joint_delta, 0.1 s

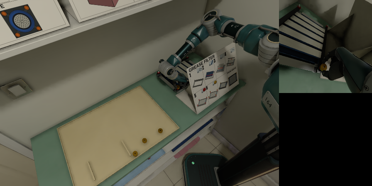R joints 66 73 -103 101 -99 93 10, 304 -412 913, 0 0 -100, -93 -37 0, 9, tips 7 30 125, 23 62 125, 7 45 69, -10 42 61, -22 41 56. Torso joints 842. Base. Camera 479 275 1649, 8 -65 -76, -100 -5 -7

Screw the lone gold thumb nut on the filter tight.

R500500500500500500501491t509510498i496492497m500500499r500500500l501500499 B500500500
